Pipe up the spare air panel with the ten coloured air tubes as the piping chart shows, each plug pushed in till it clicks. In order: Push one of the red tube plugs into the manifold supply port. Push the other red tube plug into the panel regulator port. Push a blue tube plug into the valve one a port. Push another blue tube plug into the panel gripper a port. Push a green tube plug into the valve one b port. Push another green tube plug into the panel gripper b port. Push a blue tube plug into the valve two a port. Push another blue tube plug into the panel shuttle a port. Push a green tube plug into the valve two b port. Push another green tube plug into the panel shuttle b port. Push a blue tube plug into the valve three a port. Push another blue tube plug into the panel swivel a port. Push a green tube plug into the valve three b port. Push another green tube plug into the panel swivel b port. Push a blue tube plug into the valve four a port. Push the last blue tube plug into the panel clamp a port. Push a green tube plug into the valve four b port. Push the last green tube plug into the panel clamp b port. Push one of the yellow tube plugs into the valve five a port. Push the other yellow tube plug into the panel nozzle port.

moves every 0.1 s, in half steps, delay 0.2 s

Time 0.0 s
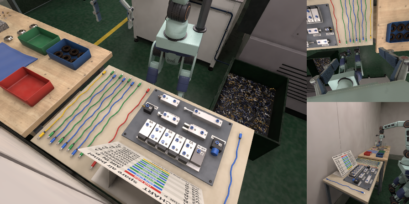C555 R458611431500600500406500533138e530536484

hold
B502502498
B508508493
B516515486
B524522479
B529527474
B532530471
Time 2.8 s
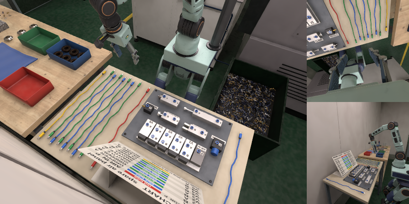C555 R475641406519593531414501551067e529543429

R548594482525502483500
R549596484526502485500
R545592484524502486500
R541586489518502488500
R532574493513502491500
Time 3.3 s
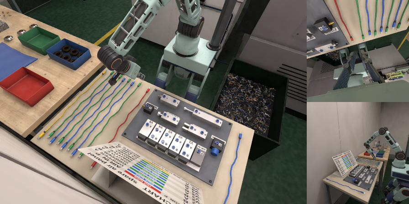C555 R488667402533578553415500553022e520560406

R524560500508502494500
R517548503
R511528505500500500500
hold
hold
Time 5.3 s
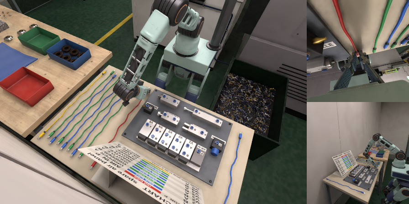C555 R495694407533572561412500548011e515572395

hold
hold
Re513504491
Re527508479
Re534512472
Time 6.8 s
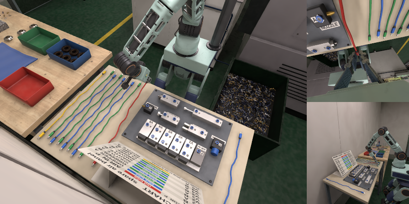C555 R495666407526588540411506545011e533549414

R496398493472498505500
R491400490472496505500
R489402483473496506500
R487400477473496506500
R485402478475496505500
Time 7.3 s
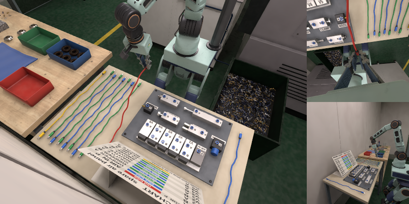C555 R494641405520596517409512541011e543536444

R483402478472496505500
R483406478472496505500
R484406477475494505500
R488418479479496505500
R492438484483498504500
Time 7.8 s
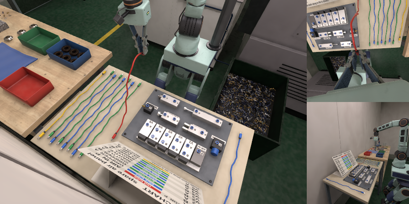C555 R489612398514599491407516532011e547535461

R494464492489498502500e499502520
R499488498
R501498497
hold
hold
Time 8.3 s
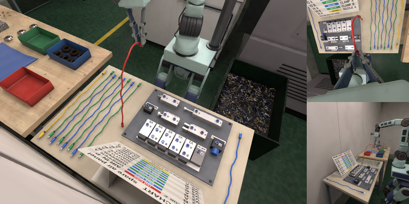C555 R488605396513598485406517530011e548535465

R527516501494494499500
R558532500488488501500
R582540500482482502500
R597546500481478501500
R597550497481478501500
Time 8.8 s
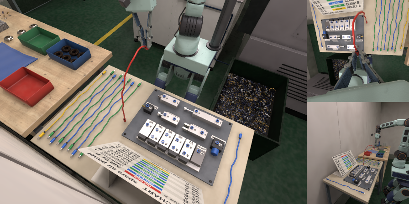C555 R501612396514596478403518519011e550537476

R596554488481478501500
R589552474481476501500
R586554459481476501500
R576556444480478499500
R565554432480480499500
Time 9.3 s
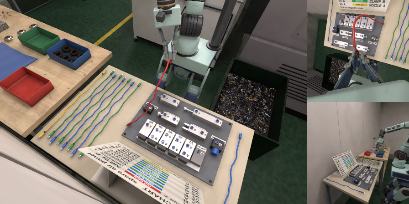C555 R524625390518592466402518497011e552541492

R556550419483480500500
R549544412484482501500
R544546408484484501500
R537550405481482501500
R528550406481482501500
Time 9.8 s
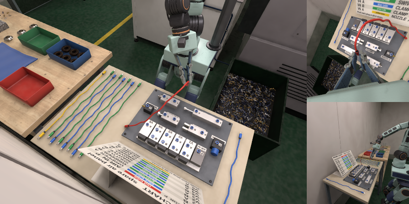C555 R540639368524587457404516477011e546536475

R521552406481480501500
R513552405479480502500
R506550402475478502500
R500548403475478502500
R498550405475476502500
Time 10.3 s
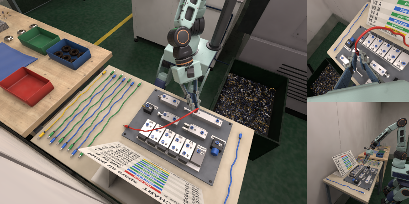C555 R546652344533579448410510457011e551537439

R501552405479480502500
R508550412484484501500
R520548429489492502500e513548416
R524544446494498502500e517540440
R518538466
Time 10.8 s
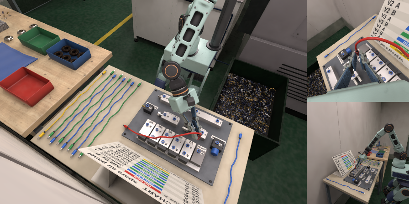C555 R549666321542571444419501442011e554550409

R506530484
R500516493
hold
hold
hold
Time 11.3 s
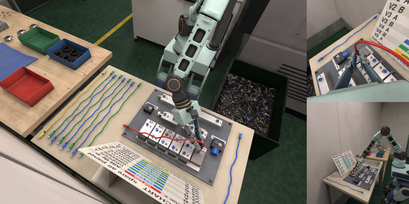C555 R551672316541571443419500442011e556554403

R499510503493500497500
R498518504489500495500
R495520503489500495500
R498520501
R500524500
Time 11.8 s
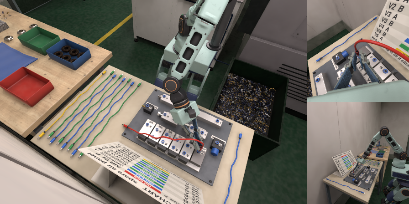C555 R551676317543566438419499442011e554557400

R502526499
R497532499
R496532501
R496530501
R496522501
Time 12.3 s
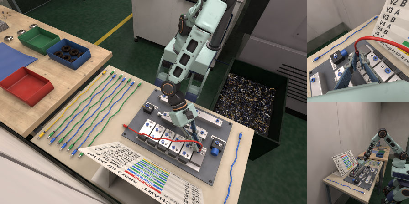C555 R551680317545564437419499441011e553561396

R496510501
R496500501
R496498501
hold
hold
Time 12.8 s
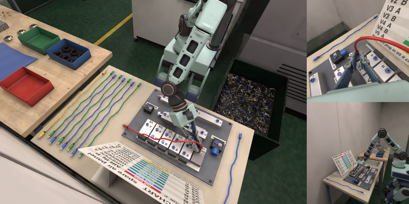C555 R551680317543566438419499442011e554560397

R496498501500500500515
R496498501500500500511
hold
hold
hold
hold
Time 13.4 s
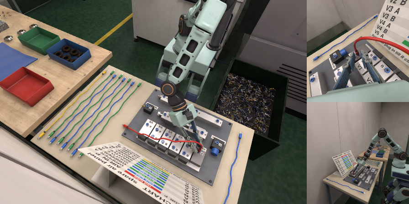C555 R551679317544566438419499442022e554560397

R491482516
R480464531501500502500
R464454536506496508500
R453458534513492515500
R446468527519490521500
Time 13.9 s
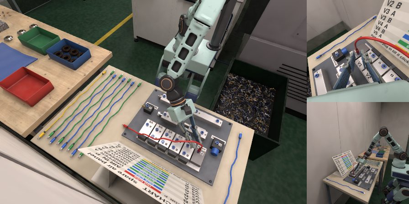C555 R545672323542569441420497440022e552554403

R443476519521490524500
R442480515521490527500e519490514
R445484515521488527500e523498506
R444486516523488528500
R439488517523490528500
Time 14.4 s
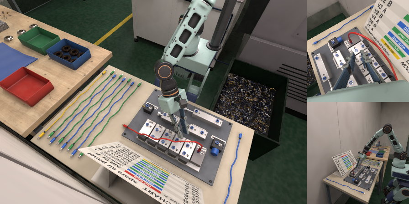C555 R532667328530585457427492433022e555549410

R439490517522490526500
R440494519522488526500
R439496520523488528500e523516477
R440496519521490527500e526520475
R441498520521490527500
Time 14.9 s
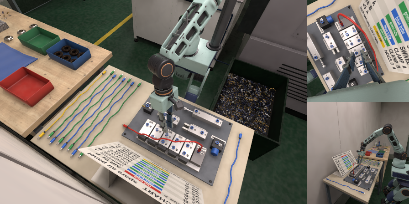C555 R515664334511597478436490424022e559552407

R443502519520490525500
R451504516517490522500
R462504511514494517500
R478502507509496510500
R494500502
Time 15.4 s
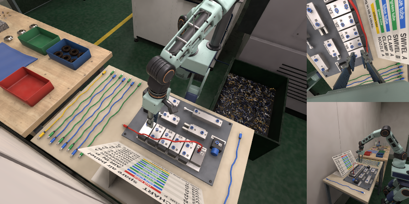C555 R501665338492600495445491417022e564557400

hold
hold
hold
R484508506504500507500
R467518512512498514500
R452528515519496521500e519542461
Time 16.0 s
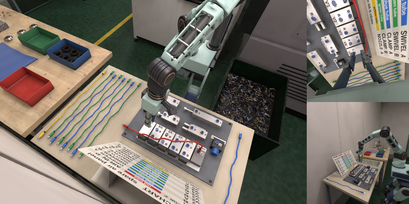C555 R500665339489599497446492416022e564558399

R442532517522496526500e524554453
R437534518523494528500e521560452
R434534520523494528500e516564453
R436538519520496525500e511564456
R439542517517496522500e505564461
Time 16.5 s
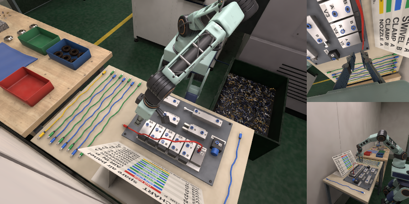C555 R486673344469594514451497413022e569573387

R457548515512498514500e500552468
R477544508504498507500
R492526506
hold
hold
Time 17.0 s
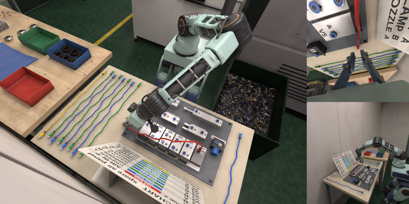C555 R474684348456587524453501412022e568584380

hold
R499506498496508493500
R495510496492514488500
R491514497489520483500
R492518498488520482500
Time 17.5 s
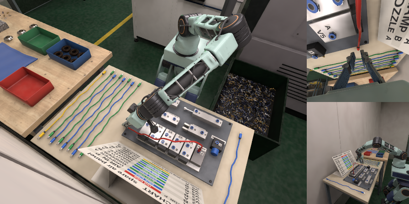C555 R474685347459588523450500414022e565584380

R493526500491514487500
R495532503496508493500
R498520501
R500506500
hold
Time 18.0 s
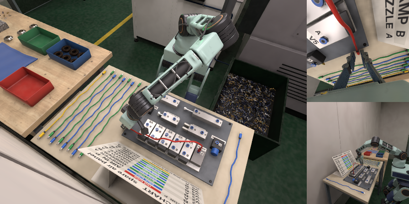C555 R472692348472594522439500421022e556584378

R500500500500500500478
hold
hold
hold
hold
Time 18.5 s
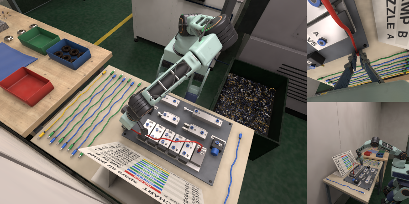C555 R472692347472594521439500421012e556584378

hold
hold
hold
R500482500499500498500
R502462499498500497500e502478513
R507444500493498490500e494460523
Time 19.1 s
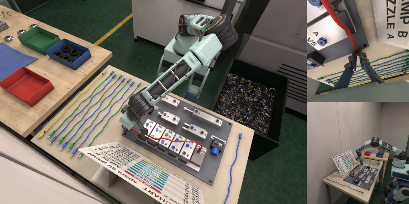C555 R472692347472594521439500421011e556583379

R513440501489498483500
R511448502489498483500
R507462500493498486500
R503482498497500492500
hold
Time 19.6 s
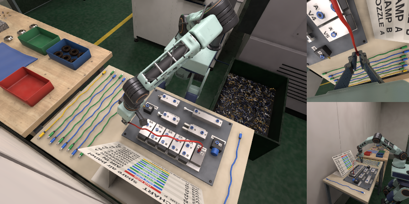C555 R474678348482597513440500420011e552571386

R500500500
hold
R504498499499500498500
R527492497494498492500
R555484492489498483500
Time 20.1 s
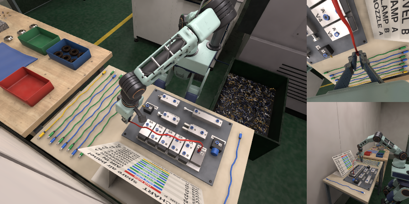C555 R475676347485598512440501420011e551571387

R581476488484496477500e506456537
R595472487483496471500e505454543
R598472485482496469500e497454546
R599474482480496467500e492458546
R597478483480496467500e491466540
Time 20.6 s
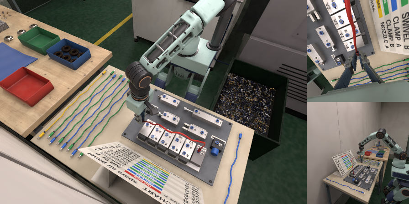C555 R496670344506600498443501418011e552559397

R599480482480496467500e489470537
R601484482479496468500e491474533
R604490483479496468500
R604494483482496469500
R601498482483496471500
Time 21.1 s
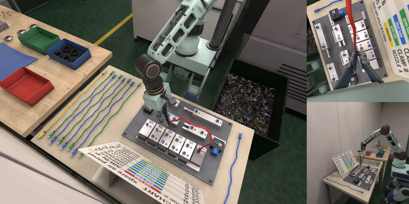C555 R524665339534592480446501416011e551551407

R603500481482496473500
R606500482484496477500e508496504
R606502482487498480500e516500499
R606508482488498479500e514504493
R595512480489498483500
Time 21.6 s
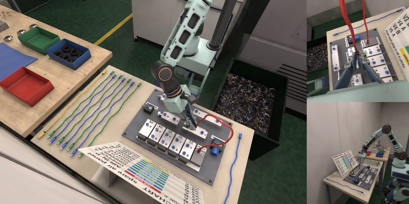C555 R552665334554578469449500414011e551549409

R584518475492498488500
R570528472496498493500
R554536473
R529534483
R512528492
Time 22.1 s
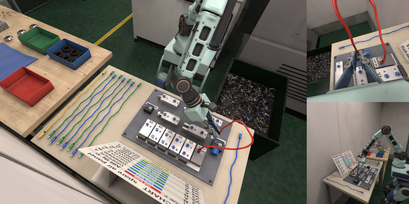C555 R573671327562571465451500413011e555554404

R501516497
hold
hold
hold
hold
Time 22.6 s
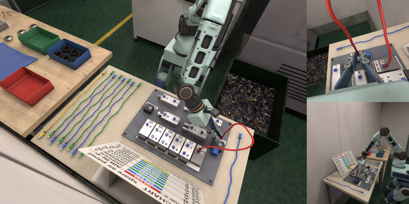C555 R575674326562571465451500413011e555556401

hold
hold
R498510504499500496500
R496518505497500492500
R497524502
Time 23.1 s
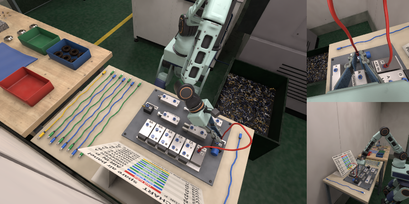C555 R575676326563569465451500413011e555556400

R498526501e504518481
R500530500
R500532500
R500528500
R500520500
